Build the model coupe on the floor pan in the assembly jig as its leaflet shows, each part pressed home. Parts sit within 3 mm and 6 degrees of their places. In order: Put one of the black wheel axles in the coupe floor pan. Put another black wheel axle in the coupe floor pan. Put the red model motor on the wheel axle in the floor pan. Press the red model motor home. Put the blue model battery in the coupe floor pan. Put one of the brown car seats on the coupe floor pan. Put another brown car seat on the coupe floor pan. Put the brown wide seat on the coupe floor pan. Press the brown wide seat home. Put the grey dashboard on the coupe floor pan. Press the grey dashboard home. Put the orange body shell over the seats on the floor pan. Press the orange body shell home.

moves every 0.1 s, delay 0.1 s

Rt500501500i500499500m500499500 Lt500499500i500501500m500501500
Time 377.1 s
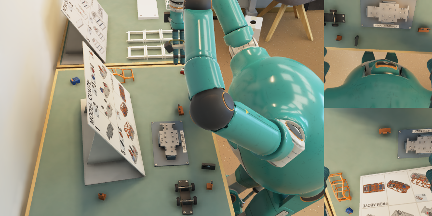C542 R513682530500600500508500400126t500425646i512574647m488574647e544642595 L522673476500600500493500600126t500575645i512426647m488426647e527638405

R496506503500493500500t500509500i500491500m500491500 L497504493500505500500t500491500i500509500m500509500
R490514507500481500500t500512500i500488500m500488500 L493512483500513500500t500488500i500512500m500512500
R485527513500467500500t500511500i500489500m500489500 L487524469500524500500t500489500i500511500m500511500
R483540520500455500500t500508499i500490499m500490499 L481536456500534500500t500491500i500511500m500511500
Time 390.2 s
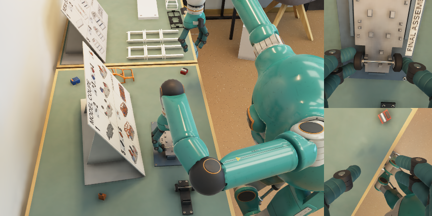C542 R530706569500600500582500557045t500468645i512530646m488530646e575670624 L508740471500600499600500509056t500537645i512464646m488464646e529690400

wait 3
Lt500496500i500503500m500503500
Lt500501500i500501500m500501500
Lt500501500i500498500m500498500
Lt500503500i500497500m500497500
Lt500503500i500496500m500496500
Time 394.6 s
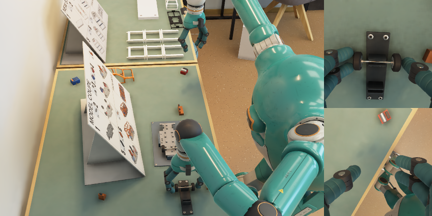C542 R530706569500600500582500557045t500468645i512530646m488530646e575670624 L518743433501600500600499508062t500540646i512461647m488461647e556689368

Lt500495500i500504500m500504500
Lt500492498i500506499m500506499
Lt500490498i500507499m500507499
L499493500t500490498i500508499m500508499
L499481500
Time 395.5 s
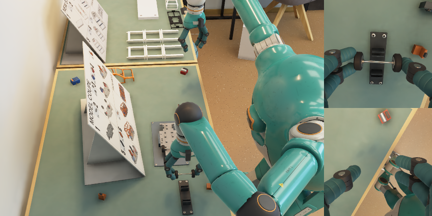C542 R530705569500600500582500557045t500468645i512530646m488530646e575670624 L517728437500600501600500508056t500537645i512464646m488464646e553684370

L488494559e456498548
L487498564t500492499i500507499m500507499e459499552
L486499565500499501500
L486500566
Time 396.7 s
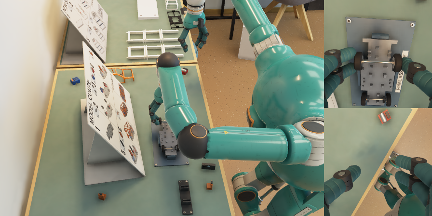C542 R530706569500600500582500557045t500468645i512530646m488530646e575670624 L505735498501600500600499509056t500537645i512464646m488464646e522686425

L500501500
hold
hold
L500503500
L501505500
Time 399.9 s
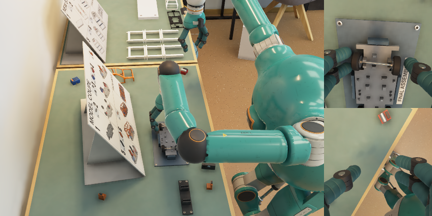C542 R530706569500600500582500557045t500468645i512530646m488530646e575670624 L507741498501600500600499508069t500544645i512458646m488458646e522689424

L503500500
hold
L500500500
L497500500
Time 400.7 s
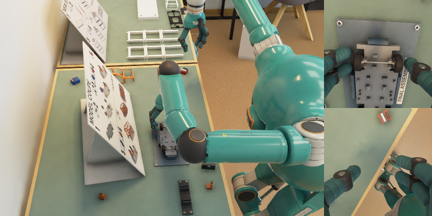C542 R530706569500600500582500557045t500468645i512530646m488530646e575670624 L506741498501600500600499508069t500544645i512457646m488457646e522689424

R504508509500495500500t500502500i500499500m500499500 L500487500
R508518520500489500500t500508499i500494499m500494499 L500474499
R509529531500483500500t500502500i500498500m500498500 L502469494500499500500
R506536536500478500500t500509498i500492499m500492499 L506471486500498500500
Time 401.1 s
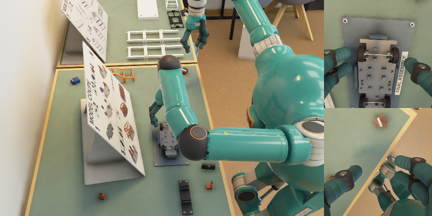C542 R532711575500600500575500566039t500472645i512528646m488528646e578675627 L506734497501600500600499508069t500544645i512457646m488457646e523686424

R495537530500477500500t500497501i500501501m500501501 L513482468500495500500
R483533521501478500500 L519493452500493500500
R479523512501483500500 L522497441499491500500
R483514506501490500500i500502500m500502500 L524495437499491499500
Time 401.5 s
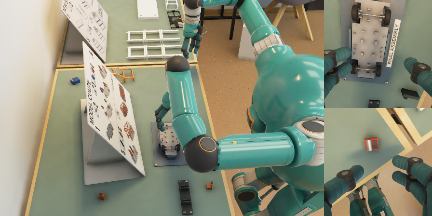C542 R528726587501600500550500587038t500471645i512527647m488527647e585686631 L513727481500600501599500516069t500544645i512457646m488457646e526682411

R491507503501495501500 L525490437500491499500e533492440
R497502501 L525485437500490499500
L526480437499490499500
L525479436499491499500
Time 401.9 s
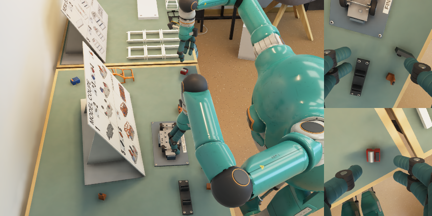C542 R525729588500600500544500590041t500470646i512528647m488528647e584685631 L523721453500600501595500531069t500544645i512457646m488457646e540679384

L524478437500491499500
L525478437499490499500e567487461
L525480438499491499500e572487468
L523483440500491499500
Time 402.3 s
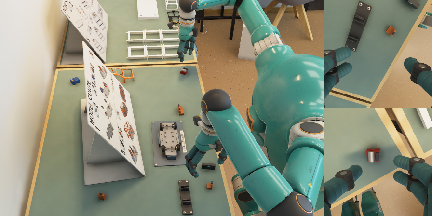C542 R525729588500600500544500590041t500470646i512528647m488528647e584685631 L534712425499600500590500544069t500544645i512457646m488457646e567674364

L518488451500493499500
L513492466499495500500
L507497483499497500500
L502499495
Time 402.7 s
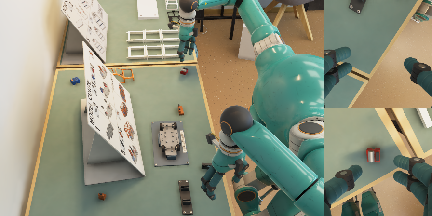C542 R525729588500600500544500590041t500470646i512528647m488528647e584685631 L541707406500600501585500552069t500544645i512457646m488457646e593671357

hold
L499500500
hold
hold
R500510496500501500500
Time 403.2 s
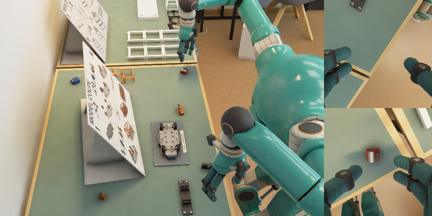C542 R525729588500600500544500590041t500470646i512528647m488528647e584685631 L541707405500600500585500553069t500544645i512457646m488457646e595671357

R500521493499502500500
R500528494
R500531496500501500500
R500527497500501500500
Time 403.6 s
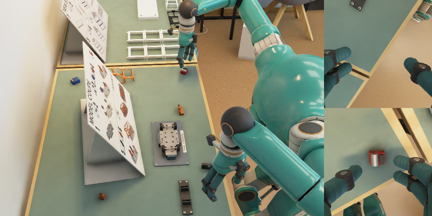C542 R525737586500600500545500589041t500470646i512528647m488528647e584685631 L541707405500600500585500553069t500544645i512457646m488457646e595671357

R500519499
R500510500
hold
hold
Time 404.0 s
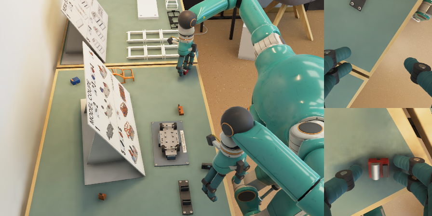C542 R525746585500600500546500589041t500470646i512528647m488528647e584685631 L541707405500600500585500553069t500544645i512457646m488457646e595671357

hold
Rt500509500i500492500m500492500
Rt500512500i500488500m500488500
Rt500512500i500488500m500488500
Rt500504499i500497499m500497499
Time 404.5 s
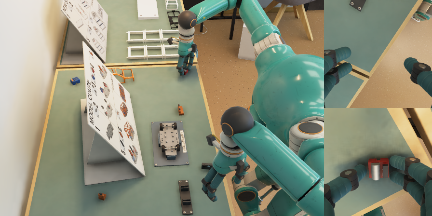C542 R525746585500600500546500589026t500478646i512521647m488521647e584685631 L541707405500600500585500553069t500544645i512457646m488457646e595671357

Rt500505498i500497499m500497499
hold
Rt500507498i500494499m500494499
Re500504501
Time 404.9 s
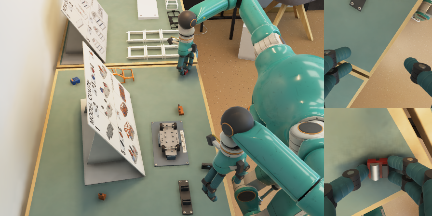C542 R525746585500600500546500589024t500480645i512520647m488520647e584685631 L541707405500600500585500553069t500544645i512457646m488457646e595671357

Re498510501
Re499512502
Re499513502
Re498516502
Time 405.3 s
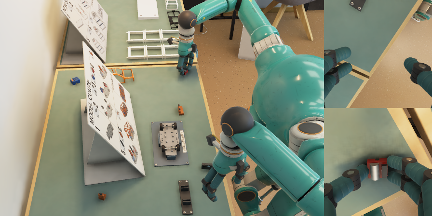C542 R525746585500600500546500589023t500479646i512520647m488520647e583688631 L541707405500600500585500553069t500544645i512457646m488457646e595671357

Re497520502
R500500501e497519501
Re496521500 Le500500500
Re496526500
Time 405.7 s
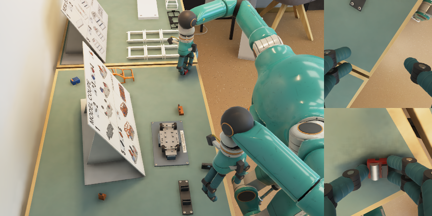C542 R525746585500600500546500589023t500479646i512520647m488519647e582696632 L541707405500600500585500553069t500544645i512457646m488457646e595671357

Re495526499
R499498499e493521498
R494488494500499500500e487502497
R488481489500498500500e482480496
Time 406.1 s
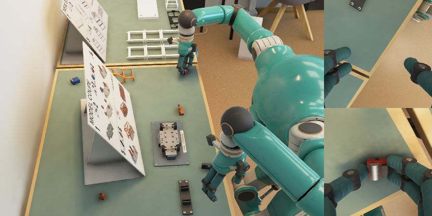C542 R524745584500600499546501589023t500479646i512520647m488519647e580707631 L541707405500600500585500553069t500544645i512457646m488457646e594671357

R484485486500496499500e481468495
R481492484500496500500e479471493
R481495484500496500500e479478492
R481495485499496500500e477490491
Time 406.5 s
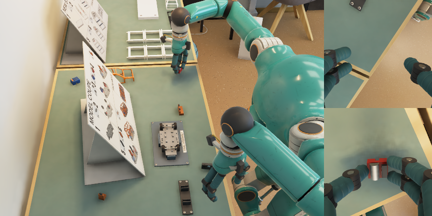C542 R517739578500600500541500591023t500479646i512520647m488519647e571696629 L541707405500600500585500553069t500544645i512457646m488457646e594671357

R480495481499495501500
R478494471500494501500
R478493462500492500500
R480490454500491500500
